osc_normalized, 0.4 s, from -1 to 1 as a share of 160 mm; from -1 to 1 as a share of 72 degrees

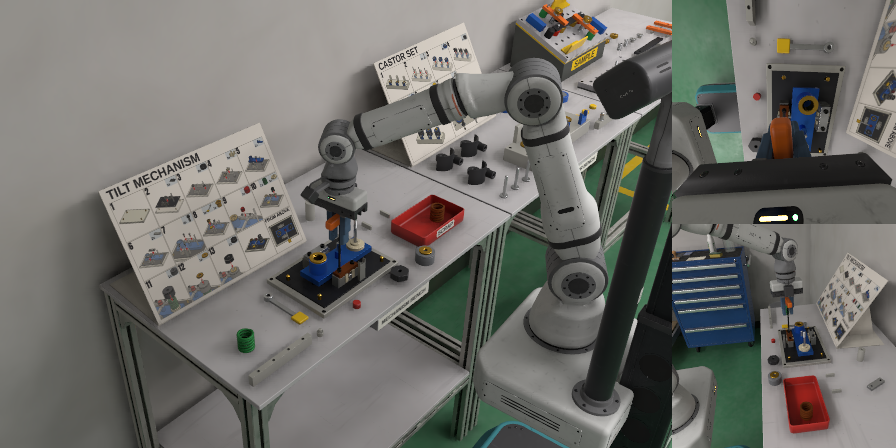R 487 234 146, 0 0 -100, 100 5 0, 17. Camera -320 1263 1081, 51 -64 -57, -78 -62 0

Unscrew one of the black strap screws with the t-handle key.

[0.000, 0.003, -0.034, 0.004, -0.004, -0.235, 1.00]
